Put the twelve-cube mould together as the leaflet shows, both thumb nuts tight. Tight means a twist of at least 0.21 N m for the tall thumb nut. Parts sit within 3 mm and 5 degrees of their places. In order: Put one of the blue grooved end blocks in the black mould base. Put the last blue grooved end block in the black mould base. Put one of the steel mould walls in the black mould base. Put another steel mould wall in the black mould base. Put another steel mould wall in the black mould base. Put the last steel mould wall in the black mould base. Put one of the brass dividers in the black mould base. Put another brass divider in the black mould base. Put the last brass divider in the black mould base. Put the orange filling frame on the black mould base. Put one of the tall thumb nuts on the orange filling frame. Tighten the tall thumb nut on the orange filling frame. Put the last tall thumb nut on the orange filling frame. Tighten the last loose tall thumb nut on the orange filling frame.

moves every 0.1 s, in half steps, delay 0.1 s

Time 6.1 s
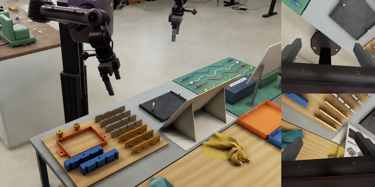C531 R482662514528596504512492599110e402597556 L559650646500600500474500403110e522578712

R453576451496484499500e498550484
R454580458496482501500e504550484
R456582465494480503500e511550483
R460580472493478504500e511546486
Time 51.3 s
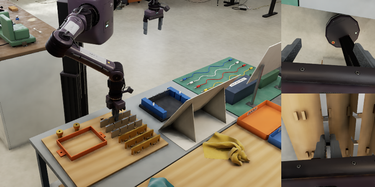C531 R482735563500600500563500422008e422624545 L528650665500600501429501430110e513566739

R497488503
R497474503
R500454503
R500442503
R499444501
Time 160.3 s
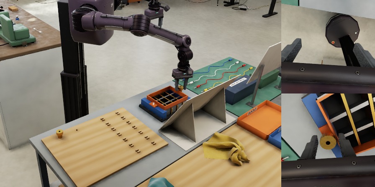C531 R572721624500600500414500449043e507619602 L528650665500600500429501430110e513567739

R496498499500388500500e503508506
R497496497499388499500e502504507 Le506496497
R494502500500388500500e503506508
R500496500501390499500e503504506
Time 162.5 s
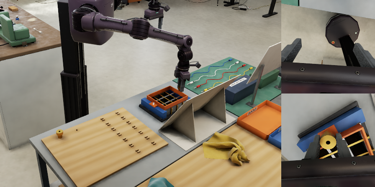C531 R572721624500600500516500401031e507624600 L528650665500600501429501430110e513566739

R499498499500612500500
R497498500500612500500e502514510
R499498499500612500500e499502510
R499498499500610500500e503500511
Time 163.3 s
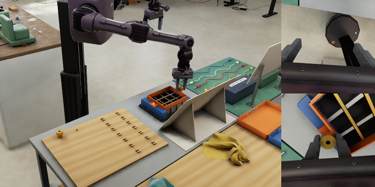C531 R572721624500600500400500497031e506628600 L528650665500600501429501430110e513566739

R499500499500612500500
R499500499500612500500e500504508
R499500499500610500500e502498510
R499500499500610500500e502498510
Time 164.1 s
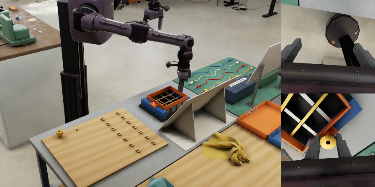C531 R572721624500600500510500600031e506628600 L528650665500600500429501430110e513566739

R497498497500612500500
R496498499499606499515
R496498499499574499511
R496498499500540500500
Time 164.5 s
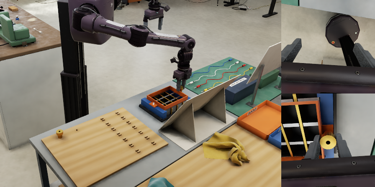C531 R572721624500600500581500559031e505633599 L528650665500600501429501430110e513566739

R496498499500516500500
hold
R496500501
hold
hold
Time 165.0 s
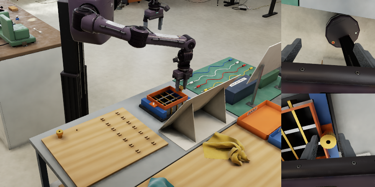C531 R572722624500600500585500553042e505633600 L528650665500600501429501430110e513566739

hold
R497498500500454500500e502486510
R497498500500406500500
R496496501500390500500
R496498501500390500500e504474510
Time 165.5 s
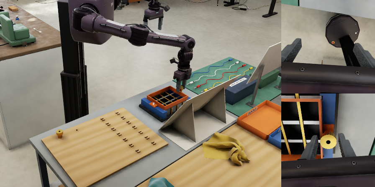C531 R573722624500600500561500579042e506631600 L528650665500600501429501430110e513566739

R496498499500390500500
R496498499500390500500
R497500500500390500500
R497498500500390500500
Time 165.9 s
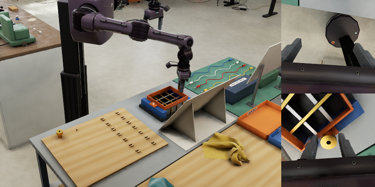C531 R572721624500600500482500598042e506625600 L528650665500600501429501430110e513566739

R496498501500390500500
R496498501500390500500e504476515
R497498500500390500500e504482515
R496498496500390500500e503496508
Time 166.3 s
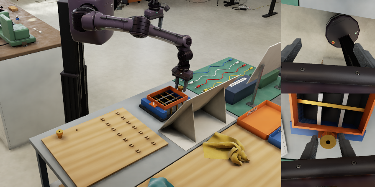C531 R572722624500600500410500543042e507619602 L528650665500600501429501430110e513566739

R496498499500390500500e503506506
R494498500500390500500e503506506
R496498501500390500500e503508506
R497498500501390499500e501506504
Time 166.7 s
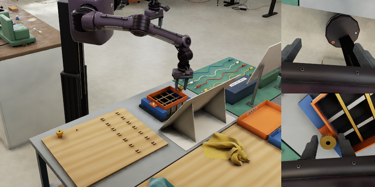C531 R572721624500600500404500471042e507619602 L528650665500600501429501430110e513566739

R497500500500390500500e503508508
R499498499500390500500e504504513
R496500501500390500500e502506510
R499494501501390499500e502500507
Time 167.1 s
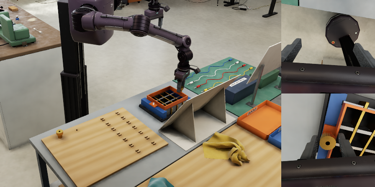C531 R572722624499600500458500409043e507620602 L528650665500600501429501430110e513567739

R496500501500390500500e503506508
R497498500500390500500e503508508
R496498499500390500500e502506507
R496498499501390499500e501504501
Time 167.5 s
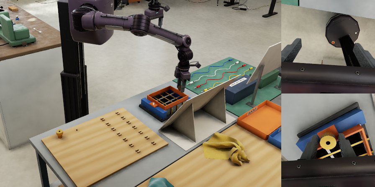C531 R572721624500600500540500408042e507619603 L528650665500600501429501430110e513566739

R496498499501390499500e501506501
R497498500500396500460e506506508
R497498500500426500460
R496498501500462500460
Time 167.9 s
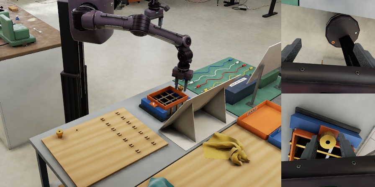C531 R572722624500600500596500473042e507619602 L528650665500600501429501430110e513566739

R496498499500486500500
R496498499500496500463
hold
hold
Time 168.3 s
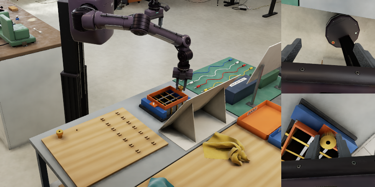C531 R572721624500600500599500484031e507618602 L528650665500600501429501430110e513566739

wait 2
R497498500500548500500
R497498500500596500500
R497498500500612500500
R496498499500614500500
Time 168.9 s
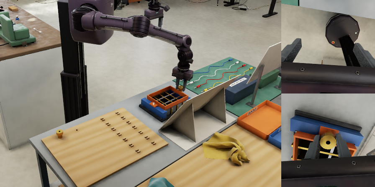C531 R572721624500600500575500433031e507622601 L528650665500600501429501430110e513566739

R497498497500614500500
R496500499500614500500
R496500499500614500500
R496500499500614500500e503512508
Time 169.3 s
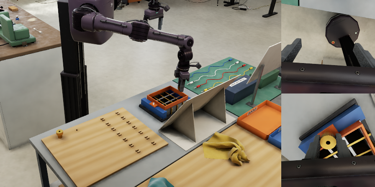C531 R572721624500600500508500400031e506627600 L528650665500600500429501430110e513566739

R496500499500614500500e504502510
R496500499500614500500e503502508
R496500499500614500500e502504507
R496498499500614500500e502504507
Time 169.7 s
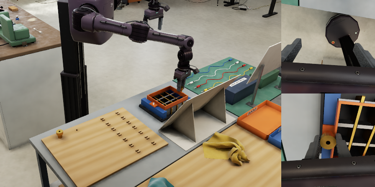C531 R572721624500600500422500438031e506628600 L528650665500600500429501430110e513566739

R496500499500614500500e504506510
R497500500500614500500e499504510
R497500500500614500500e503504511
R497500500500612500500
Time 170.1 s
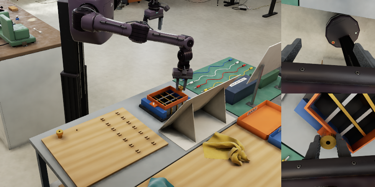C531 R572721624500600500402500520031e506628600 L528650665500600501429501430110e513566739

R497500500500612500500e500506508
R497500500500614500500e503496511
R497500500500614500500e503500511
R497500500500614500500e502506510
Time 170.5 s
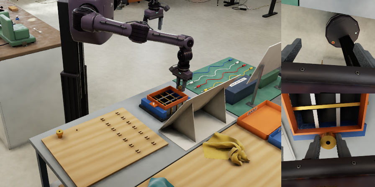C531 R572722624500600500452500588031e506628600 L528650665500600501429501430110e513566739

R497498500500614500500e502504510
R496498499500608500500e503498508
R496498499500568500500
R496498499500526500500
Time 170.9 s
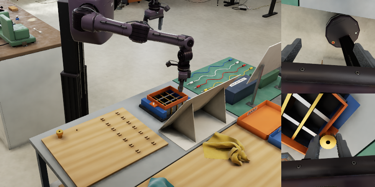C531 R572722624500600500520500598031e506628600 L528650665500600501429501430110e513566739

hold
hold
R494498500500520500500
R494500500500538500500
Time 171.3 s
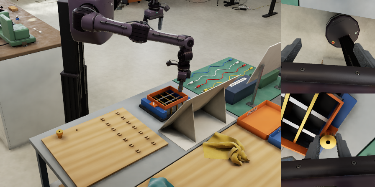C531 R572722624500600500524500597031e506628600 L528650665500600501429501430110e513566739

R496500499500526500500
R496500499500510500500
hold
R496500499500504500500
hold
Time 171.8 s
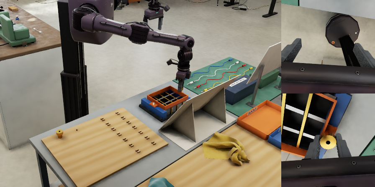C531 R572722624500600500539500592031e506629600 L528650665500600500429501430110e513566739

R496500499500502500515
hold
hold
hold
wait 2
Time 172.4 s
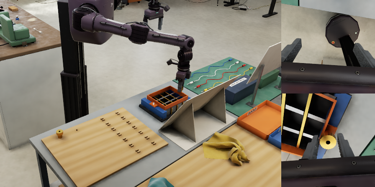C531 R572722624500600500539500592045e506629600 L528650665500600501429501430110e513566739

R496496499
R494484500
R490470499
R476462488500494500500e495464470
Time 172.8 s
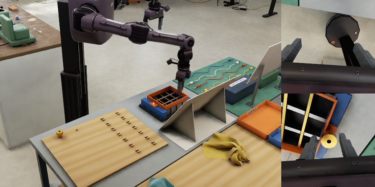C531 R572720624500600500539500592046e506629599 L528650665500600501429501430110e513566739

R459462477500488500506e484456448
R436476460500480500500e469470423
R420492450500472500500e459482410
R410500443500464500500
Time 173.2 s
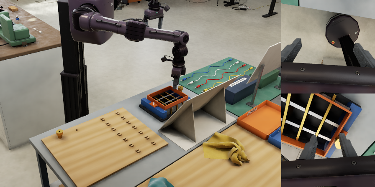C531 R561714617500600500528500596046e501621586 L528650666500600500429500430110e513566739

R407500443500460500500
R407502443501458501500
R411498445501456501500
R410498443499454501500
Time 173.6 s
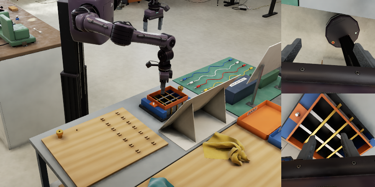C531 R542714605501600501498499600052e487618566 L528650665500600501429501430110e513566739

R410498443499452501500e428484447
R407498443499450501500
R404496443500448500500
R403496442500446500500
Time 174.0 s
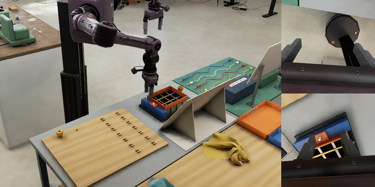C531 R519714590501600500456500590052e463615550 L528650665500600501429501430110e513566739

R406496442499446501500
R409498445499446501500
R410500446499444501500
R409500445499444501500
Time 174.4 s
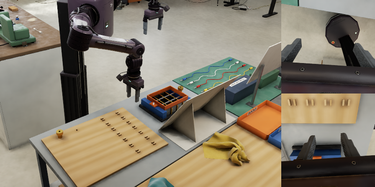C531 R501714579500600500427500568052e445617545 L528650665500600501429501430110e513566739

R407500446500444500500
R406500448500444500500
R406500445500444500500e383522529
R407500443499444501500e390504536
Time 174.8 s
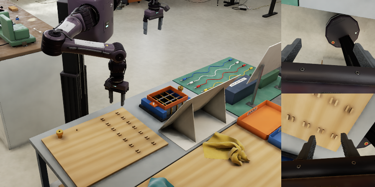C531 R478714565501600501404500527052e409625548 L528650665500600501429501430110e513566739

R409502442499446501500e403484540
R410500443499448501500e417468545 Le500500497
R409498445500448500500e427452546
R407498443500450500500
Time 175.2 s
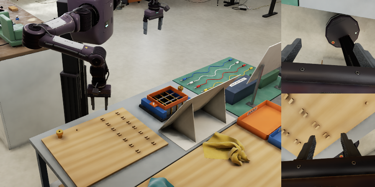C531 R460714554500600501400500492052e393621556 L528650665500600501429501430110e513566739

R409498439497452500500
R411500442499454499500
R411500445500456500500
R409500448500460500500e472480534
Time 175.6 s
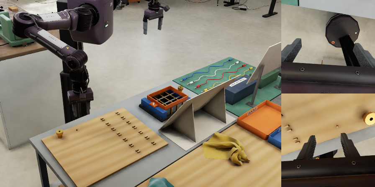C531 R440714541500600500410501457052e380613567 L528650665500600501429501430110e513566739

R412500450500464500500e476484530
R422508457499468501500
R439518463497474500500
R457530475499484499500
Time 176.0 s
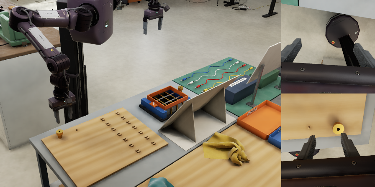C531 R421717529500600500425500434052e376608574 L528650665500600501429501430110e513566739

R473534485500492500500
R487530493
R494522500
R497510503
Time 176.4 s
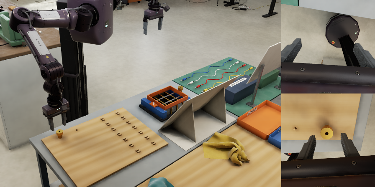C531 R417724527500600501428500431052e377610571 L528650665500600501429501430110e513566739

hold
hold
hold
hold
hold
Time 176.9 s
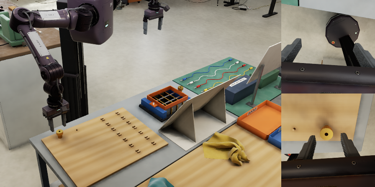C531 R417724527500600500428500431052e377610571 L528650665500600501429501430110e513566739

R501498504
hold
R501498504
R500498503e500506500
Re497510500
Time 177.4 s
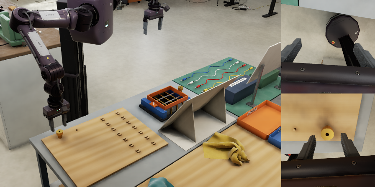C531 R417724527500600500428500431052e377610571 L528650665500600501429501430110e513566739

hold
R497504503
R499516507
R499526507
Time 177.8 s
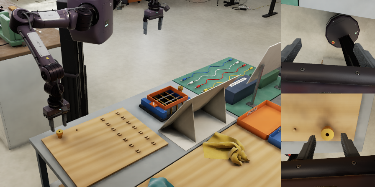C531 R417724527500600500428500431052e377611571 L528650665500600501429501430110e513566739

R497534506
R499532504
R500522503
R499512501
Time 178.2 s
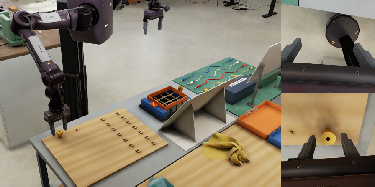C531 R418731528500600501428500431052e379613569 L528650665500600501429501430110e513566739

R497504503
hold
hold
R499498501499500499460
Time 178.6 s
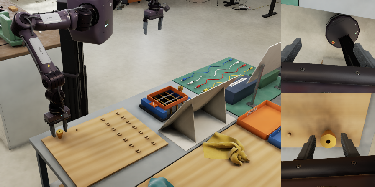C531 R417733528500600500428500431052e379613568 L528650665500600501429501430110e513566739

R499498501499500499460
R499498501500500500460
hold
hold
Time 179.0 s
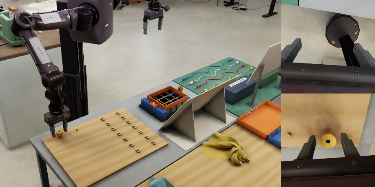C531 R417733528500600500428500431051e379613568 L528650665500600501429501430110e513566739

R499498504500500500460
R499498504500500500468
hold
R499494501
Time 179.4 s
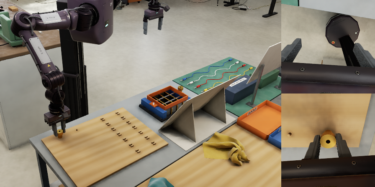C531 R417733528500600500427500431031e379613568 L528650665500600501429501430110e513566739

R500486503
R500474503
R497462503e489492514
R497458503
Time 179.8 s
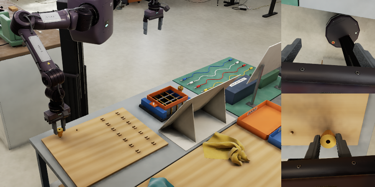C531 R418729528500600500428500431031e378612569 L528650665500600501429501430110e513566739

R497464503
R499476504
hold
hold
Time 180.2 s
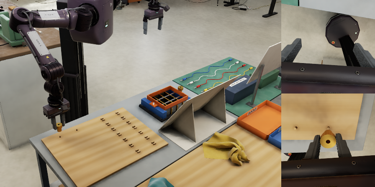C531 R417723528500600500428500431031e376610572 L528650665500600501429501430110e513566739

R499498501
hold
R500490503499496499500
R501478504499488499500
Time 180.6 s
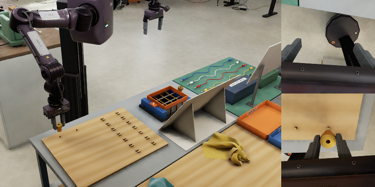C531 R418723528500600500428500430031e376610573 L528650665500600501429501430110e513566739

R511464511500478500500
R530456521500466500500e504486501
R554462533500456500500e510492493
R576474546500452500500e517502480
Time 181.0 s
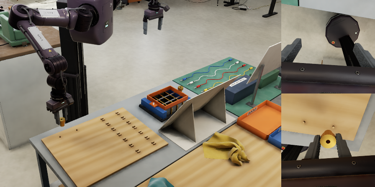C531 R424715532501600500447500415031e376606573 L528650665500600501429501430110e513566739

R590486551500448500500
R597494552500442500500
R596496554500438500500
R594496555500436500500
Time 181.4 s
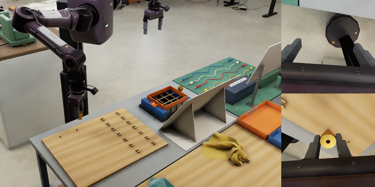C531 R443713541500600500483500402031e382607567 L528650665500600501429501430110e513566739

R593496557500434500500e559528448
R593496557500432500500e564534448
R591496555501430499500
R593500554500430500500
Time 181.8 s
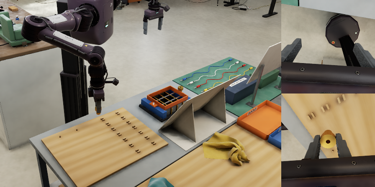C531 R464713553500600500534500406031e395613556 L528650665500600501429501430110e513566739

R593502554500432500500
R596498554500432500500
R594496555500432500500
R593498557499432499500
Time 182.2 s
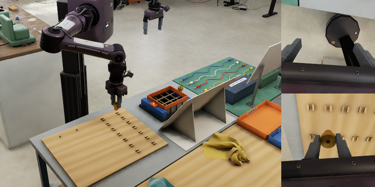C531 R485713564500600500577501436031e415621546 L528650665500600501429501430110e513566739

R593500557499434499500
R591498558500438500500e615522503
R590496557500442500500e615502511
R591494552500446497500e613490521
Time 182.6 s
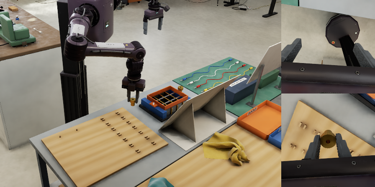C531 R509713578500600500599500486031e446628545 L528650665500600501429501430110e513566739

R583496550501454499500e605480527
R574496544500464500500e595472531
R560498536499474499500e577472530
R547500529500480497500e560478525
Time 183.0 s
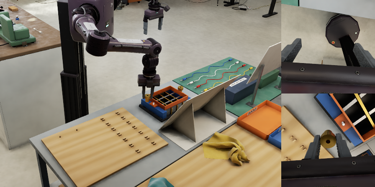C531 R524713586499600500599501513031e462624550 L528650665500600501429501430110e513566739

R534504522501484499500e544484523 Le503502497
R521508515500486500500e534490519
R510506510e521496512
R503502506e510498504
